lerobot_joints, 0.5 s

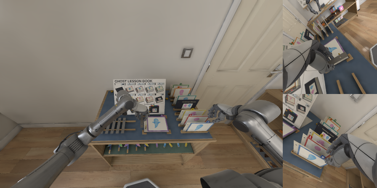R joints -27 51 26 141 46 -80 31, 373 -518 976, 0 1 -100, 98 -19 0, 18, tips 16 34 134, 25 67 136, 7 68 136, -11 69 131. L joints 42 13 -46 101 61 -82 -28, 521 -104 884, 0 1 -100, 15 99 1, 17, tips 16 -34 134, 26 -66 136, 7 -67 135, -11 -46 60. Torso joints 770. Base. Head -12 41. Camera 136 -20 1476, 73 -15 -66, -20 -98 0
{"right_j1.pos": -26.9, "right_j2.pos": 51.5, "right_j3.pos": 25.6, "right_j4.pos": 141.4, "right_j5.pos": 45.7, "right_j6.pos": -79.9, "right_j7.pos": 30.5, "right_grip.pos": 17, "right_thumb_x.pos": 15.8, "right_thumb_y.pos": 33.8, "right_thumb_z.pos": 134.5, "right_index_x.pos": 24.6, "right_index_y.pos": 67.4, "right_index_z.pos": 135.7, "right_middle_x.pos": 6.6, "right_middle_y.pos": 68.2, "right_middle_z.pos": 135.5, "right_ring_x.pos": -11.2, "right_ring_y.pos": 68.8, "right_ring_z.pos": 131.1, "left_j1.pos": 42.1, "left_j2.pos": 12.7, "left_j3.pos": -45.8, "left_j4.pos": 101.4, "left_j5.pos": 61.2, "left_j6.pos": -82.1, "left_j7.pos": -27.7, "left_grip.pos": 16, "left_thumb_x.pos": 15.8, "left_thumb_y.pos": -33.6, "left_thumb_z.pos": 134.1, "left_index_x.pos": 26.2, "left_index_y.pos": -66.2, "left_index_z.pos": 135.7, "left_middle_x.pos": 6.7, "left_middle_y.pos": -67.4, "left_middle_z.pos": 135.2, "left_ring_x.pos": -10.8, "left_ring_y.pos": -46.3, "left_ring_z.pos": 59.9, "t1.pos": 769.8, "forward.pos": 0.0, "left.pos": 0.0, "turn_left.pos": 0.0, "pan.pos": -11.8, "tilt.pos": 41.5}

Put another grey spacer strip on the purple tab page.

{"right_j1.pos": -26.9, "right_j2.pos": 51.5, "right_j3.pos": 25.6, "right_j4.pos": 141.4, "right_j5.pos": 45.8, "right_j6.pos": -79.9, "right_j7.pos": 30.5, "right_grip.pos": 17, "right_thumb_x.pos": 15.3, "right_thumb_y.pos": 33.6, "right_thumb_z.pos": 134.5, "right_index_x.pos": 24.6, "right_index_y.pos": 67.6, "right_index_z.pos": 135.7, "right_middle_x.pos": 6.6, "right_middle_y.pos": 67.8, "right_middle_z.pos": 135.8, "right_ring_x.pos": -11.3, "right_ring_y.pos": 69.3, "right_ring_z.pos": 131.2, "left_j1.pos": 44.7, "left_j2.pos": 12.2, "left_j3.pos": -50.5, "left_j4.pos": 98.8, "left_j5.pos": 61.6, "left_j6.pos": -76.8, "left_j7.pos": -25.2, "left_grip.pos": 2, "left_thumb_x.pos": 16.5, "left_thumb_y.pos": -42.7, "left_thumb_z.pos": 131.7, "left_index_x.pos": 24.7, "left_index_y.pos": -61.7, "left_index_z.pos": 134.1, "left_middle_x.pos": 6.1, "left_middle_y.pos": -64.3, "left_middle_z.pos": 133.5, "left_ring_x.pos": -10.8, "left_ring_y.pos": -46.2, "left_ring_z.pos": 60.2, "t1.pos": 769.8, "forward.pos": 0.0, "left.pos": 0.0, "turn_left.pos": 0.0, "pan.pos": -11.8, "tilt.pos": 41.5}
